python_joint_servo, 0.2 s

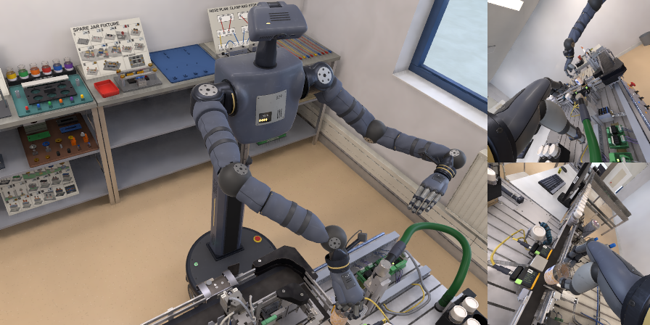R joints 83 15 -104 56 -119 48 -123, 734 -95 218, 0 0 -100, 100 0 0, 30, tips 15 24 124, 23 70 125, 6 68 125, -10 43 55, -22 42 51. L joints 39 39 -5 63 101 -92 -76, 581 330 293, 15 -48 -86, -25 83 -50, 96, tips 15 12 123, 21 -106 124, 4 -106 125, -13 -107 122, -28 -104 102. Torso joints 881. Base. Camera 1064 -710 1247, -63 42 -65, 49 87 8
right.servo_j([1.456, 0.259, -1.816, 0.972, -2.071, 0.846, -2.140])
right.gripper.move(0.030)
right.move_thumb(0.015, 0.024, 0.124)
right.move_index(0.023, 0.070, 0.125)
right.move_middle(0.006, 0.068, 0.125)
right.move_ring(-0.010, 0.043, 0.055)
right.move_little(-0.022, 0.042, 0.051)
left.servo_j([0.673, 0.682, -0.088, 1.093, 1.766, -1.607, -1.331])
left.gripper.move(0.096)
left.move_thumb(0.015, 0.012, 0.123)
left.move_index(0.021, -0.106, 0.124)
left.move_middle(0.004, -0.106, 0.125)
left.move_ring(-0.013, -0.107, 0.122)
left.move_little(-0.028, -0.104, 0.102)
torso.move(0.881)
base.move(0.000, 0.000, 0.000)

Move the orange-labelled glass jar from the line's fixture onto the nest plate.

right.servo_j([1.498, 0.273, -1.802, 1.003, -2.042, 0.887, -2.158])
right.gripper.move(0.015)
right.move_thumb(0.017, 0.044, 0.119)
right.move_index(0.022, 0.058, 0.122)
right.move_middle(0.006, 0.060, 0.122)
right.move_ring(-0.011, 0.044, 0.055)
right.move_little(-0.021, 0.041, 0.051)
left.servo_j([0.673, 0.682, -0.088, 1.092, 1.766, -1.607, -1.332])
